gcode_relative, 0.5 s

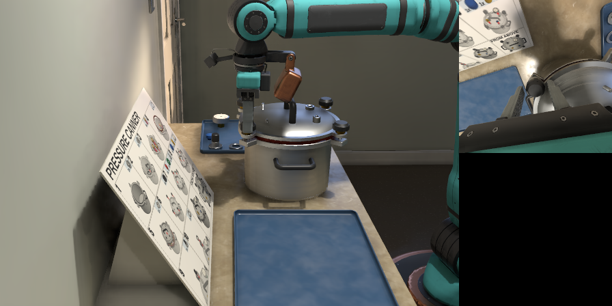R 680 72 1050, 0 0 -100, -17 -99 0, 47. Camera 820 1115 1439, -9 -91 -40, -100 9 0

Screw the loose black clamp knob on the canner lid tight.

G91 G1 X0.3 Y0.3 Z-0.1 A0.0 B0.1 C-5.9 S26.3
